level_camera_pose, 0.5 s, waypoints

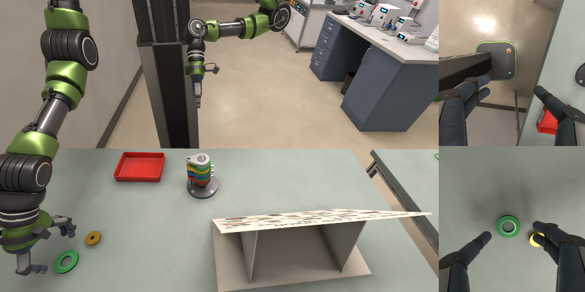R -392 571 191, 1 100 0, 17 0 98, 69, tips 0 -43 146, 12 42 147, -12 42 146. L -69 460 742, 1 100 0, 12 0 -99, 72, tips 0 45 146, 12 -44 147, -12 -44 147. Base. Camera 1482, 3 70 71, 100 -4 0
R402643298501600500517500598069t500500500i500500500m500500500 L483615435501600500512500401072t500500500i500500500m500500500 B500500500

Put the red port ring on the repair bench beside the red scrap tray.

R401646298501600501517499598069m500501500 L483615436500600500512500401073 B500501500
